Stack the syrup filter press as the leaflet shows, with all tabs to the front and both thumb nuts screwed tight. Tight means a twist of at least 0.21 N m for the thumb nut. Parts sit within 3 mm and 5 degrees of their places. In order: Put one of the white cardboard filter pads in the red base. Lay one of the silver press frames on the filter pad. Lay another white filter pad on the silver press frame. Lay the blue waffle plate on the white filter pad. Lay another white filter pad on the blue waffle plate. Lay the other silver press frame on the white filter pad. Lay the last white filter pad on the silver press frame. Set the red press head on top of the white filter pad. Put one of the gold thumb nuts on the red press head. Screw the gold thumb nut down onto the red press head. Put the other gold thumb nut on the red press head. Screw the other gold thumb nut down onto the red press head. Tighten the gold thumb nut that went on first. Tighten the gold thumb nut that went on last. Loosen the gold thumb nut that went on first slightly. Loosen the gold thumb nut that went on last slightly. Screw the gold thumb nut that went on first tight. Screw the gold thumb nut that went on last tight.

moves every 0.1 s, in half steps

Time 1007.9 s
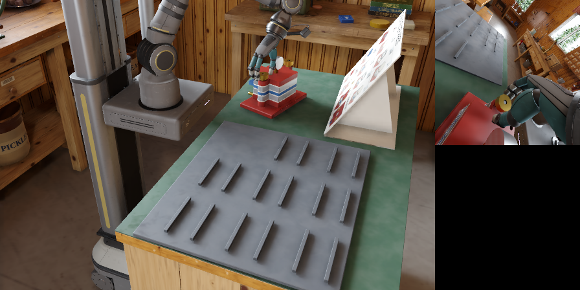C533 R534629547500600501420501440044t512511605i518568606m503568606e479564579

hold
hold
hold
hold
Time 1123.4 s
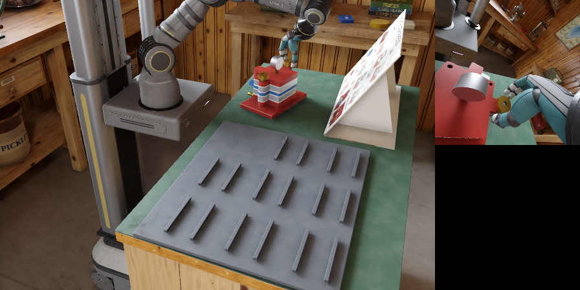C533 R556629573501600499462501593044t513511604i518568605m503568605e497576577

hold
hold
hold
hold
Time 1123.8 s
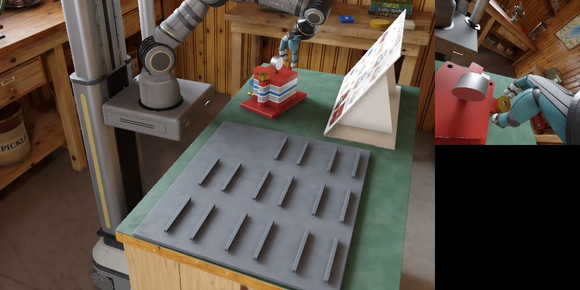C533 R556629573501600499462501593044t513511604i518568605m503568605e497576577

hold
hold
hold
hold
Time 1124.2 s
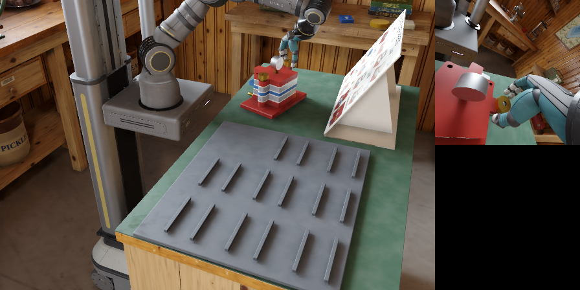C533 R556629573501600499462501593044t513511604i518568605m503568605e497576577

hold
hold
hold
hold
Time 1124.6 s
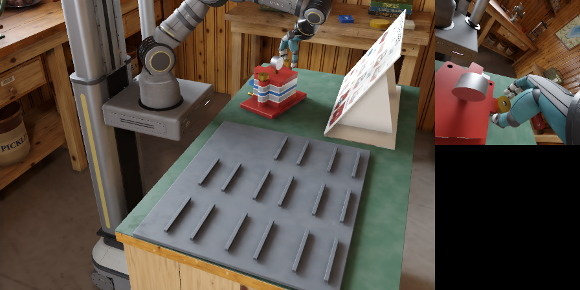C533 R556629573501600499462501593044t513511604i518568605m503568605e497576577

hold
hold
hold
hold
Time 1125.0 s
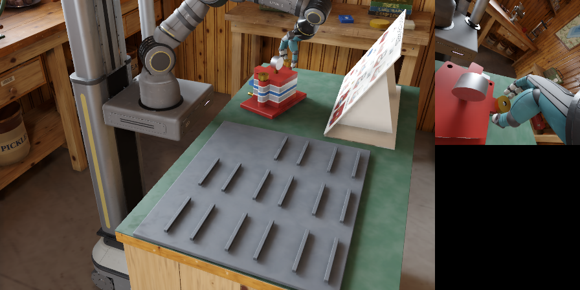C533 R556629573501600499462501593044t513511604i518568605m503568605e497576577

hold
hold
hold
hold
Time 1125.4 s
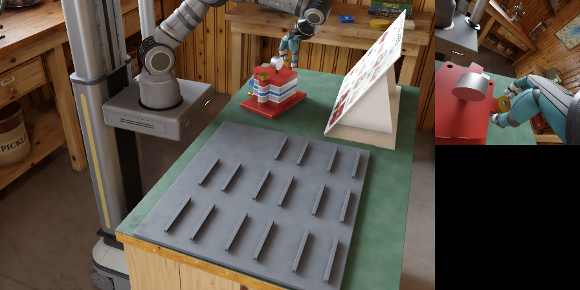C533 R556629573501600499462501593044t513511604i518568605m503568605e497576577

R499500497500506500500
R500500496500514500500
R500500496500524500500
R499498497500532500500
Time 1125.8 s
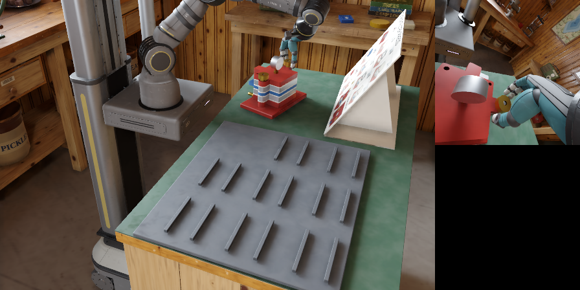C533 R556629573501600499471501596044t513511604i518568605m503568605e496575576

R498500499500530500500
R498498499500524500500
R501500498500514500500
hold
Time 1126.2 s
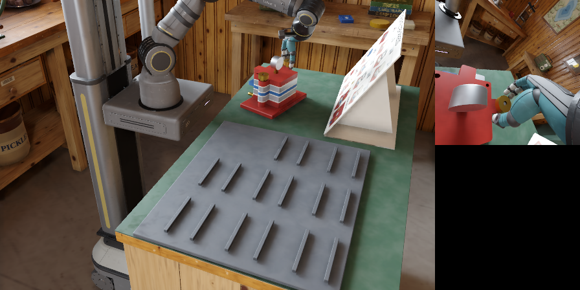C533 R556629573501600499484501599044t513511604i518568605m503568605e493572577

hold
hold
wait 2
Rt500505500i500495500m500495500
Rt500511500i500489500m500489500
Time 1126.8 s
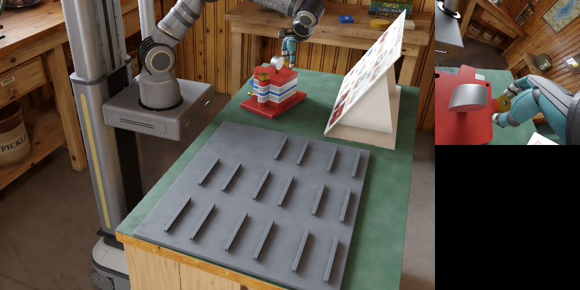C533 R556629573501600499484501599040t513513604i518566606m503566605e493572577

Rt500512500i500488500m500488500
Rt500511500i500489500m500489500
Rt500499500i500496500m500495500
Rt500503499i500496499m500499499
R499500497t501514496i499489497m501496498
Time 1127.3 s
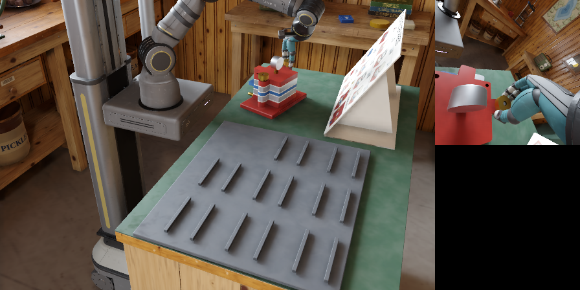C533 R556629573501600499484501599025t512519604i518557606m503557605e493572577

Rt503526492i499483494m501493497
R499500497500508500500t503528490i499481493m501492497
R499498497500526500500t504528490i499480493m500490497e483488508
R499498497500534500500
hold
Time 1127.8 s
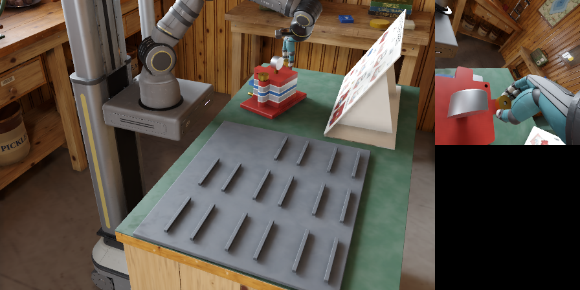C533 R556629573501600499495501600023t510521604i519556606m503556605e491571577

Rt507527490
hold
hold
hold
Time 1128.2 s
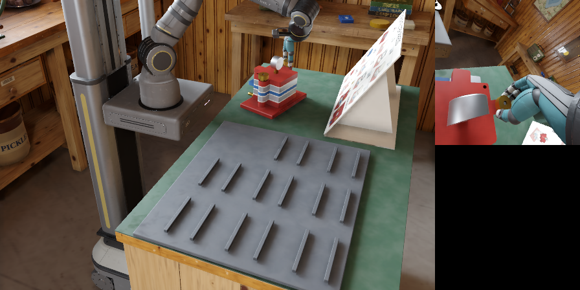C533 R556629573501600499500501600023t511521604i519556606m503556605e490570578

hold
R499500497501518498500
R498500499500534500500
R498498499500532500500
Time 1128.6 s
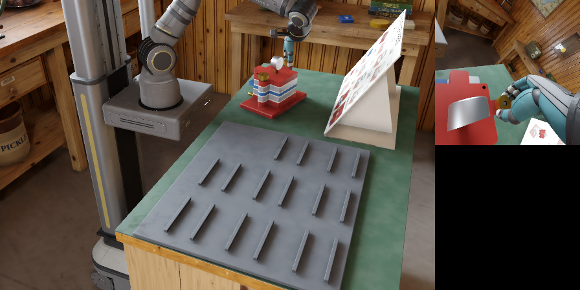C533 R556629573501600499508501600022t511521604i519556606m503556605e488569578

Rt508528490m501490496
R501498498500506500500
hold
hold
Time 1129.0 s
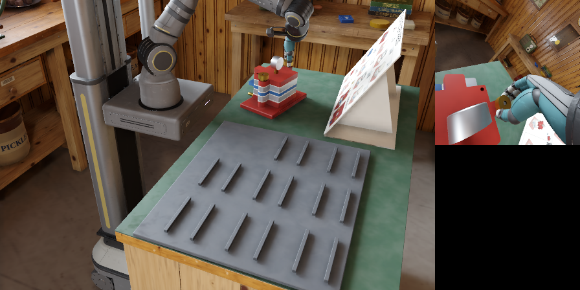C533 R556629573501600499516501599023t511521604i519556606m504556605e486568578

hold
hold
hold
R499500497500518500500
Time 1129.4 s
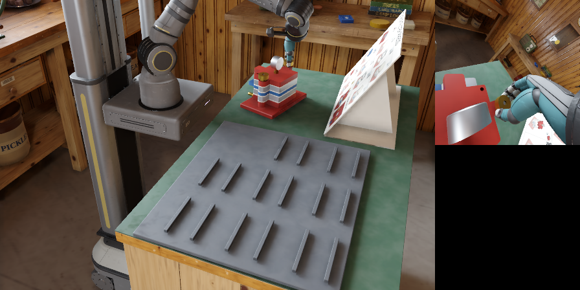C533 R556629573501600499516501599023t512521604i519556606m504556605e486568578

R499500497500532500500
R499498497500532500500t508528489i498480492
hold
hold
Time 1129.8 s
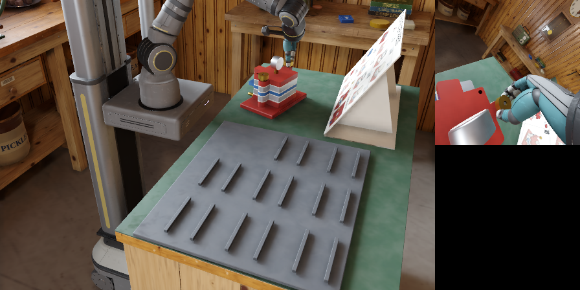C533 R556629573500600499530501595023t510521604i519556605m504556605e483566577

hold
hold
hold
hold
R502498496501518498500
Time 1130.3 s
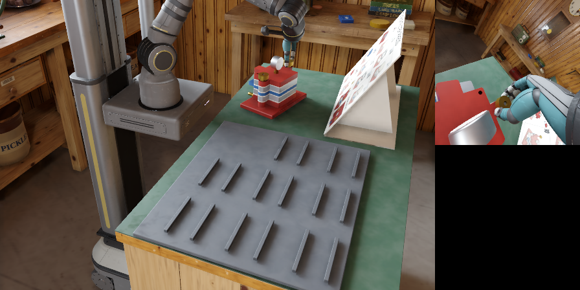C533 R556629573500600499531501595022t515521604i519556605m504556605e482565577

R502498496501534498500
R502498496500532500500
R502498495500520500500
hold
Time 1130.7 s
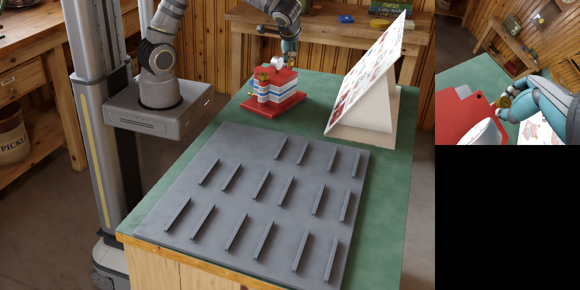C533 R556629573500600499544501590022t513521604i519555605m504557605e478563577

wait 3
Ri497482493m500488495
Rt506522492i498486495m500490496
Rt503509498i499494499m500496499
Rt500499500i501500500m500501500
Rt500499500i500501500m500501500
Rt500498500i500501500m500501500
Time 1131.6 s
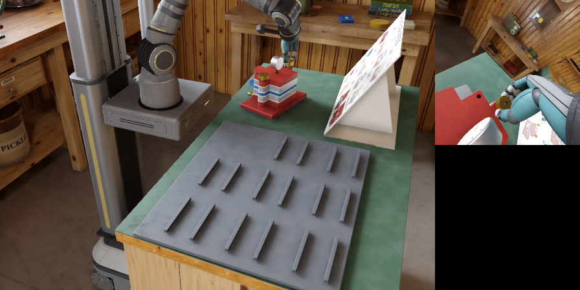C533 R556629573500600499545501589025t512520604i520557606m504559606e478563577

Rt500498500i500501500m500502500
R502500496t500495500i500504500m500505500
Rt500491500i499510499m500510499
Rt500493500i499511499m499507499
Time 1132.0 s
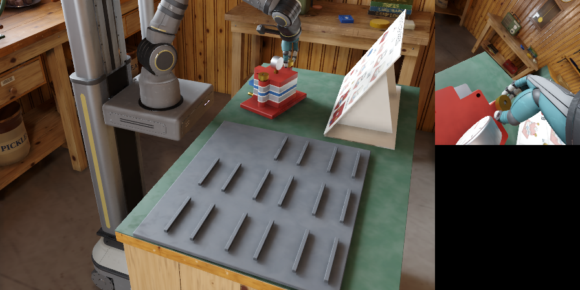C533 R556629573500600499546501589035t512515604i520562606m504564606e478563577

Ri498508499
Ri498502500
hold
hold
Ri500499500
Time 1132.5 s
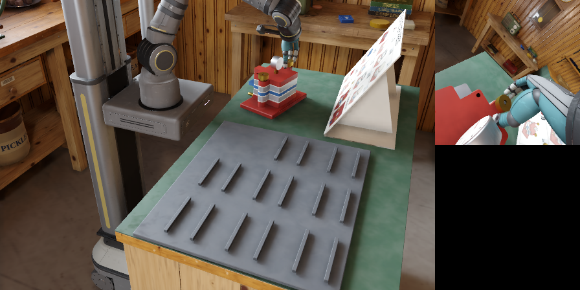C533 R556629573501600499546501589044t512511604i517568605m503568605e478563577

hold
hold
hold
hold
hold
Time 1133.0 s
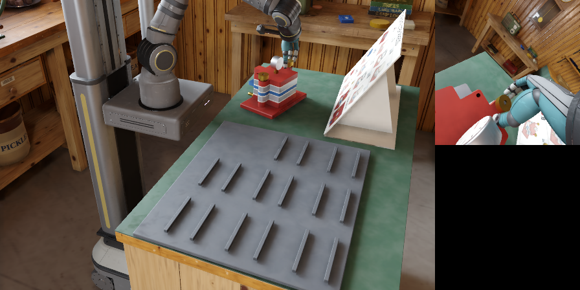C533 R556629573501600499546501589044t512511604i518568605m503568605e478563577

hold
hold
hold
hold
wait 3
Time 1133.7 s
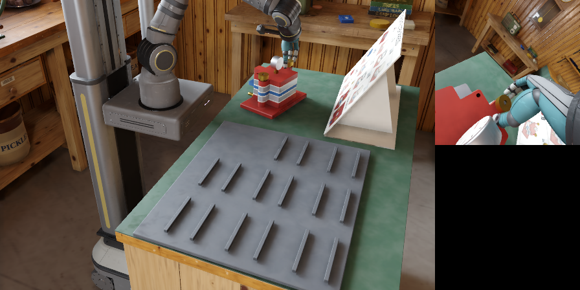C533 R556629573501600499546501589044t512511604i518568605m503568605e478563577

hold
hold
hold
hold
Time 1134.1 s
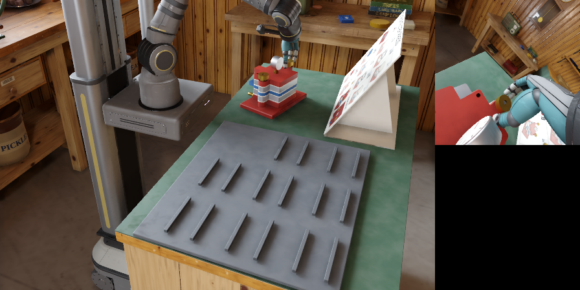C533 R556629573501600499546501589044t512511604i518568605m503568605e478563577

hold
hold
hold
hold
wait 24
